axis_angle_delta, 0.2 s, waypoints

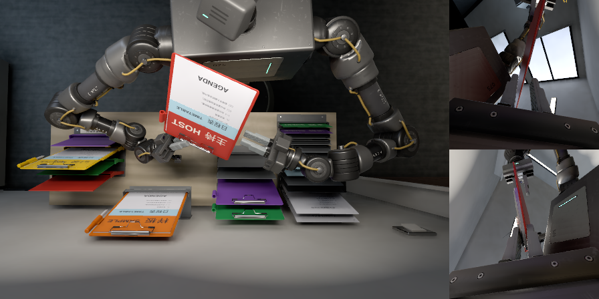R 324 -183 1191, -9 77 63, -72 38 -57, 12. L 334 1 1292, -46 -89 -2, 72 -38 58, 22. Base. Camera 391 -56 2106, -4 -1 -100, 6 100 -1

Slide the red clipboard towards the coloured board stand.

right position: 0.0 0.0 0.1; rotation: 0.80 0.61 0.00 0.5; gripper: 0.0
left position: -1.1 -1.9 0.0; rotation: 0.44 -0.84 -0.32 0.2
base: 0.0 0.0 0.0
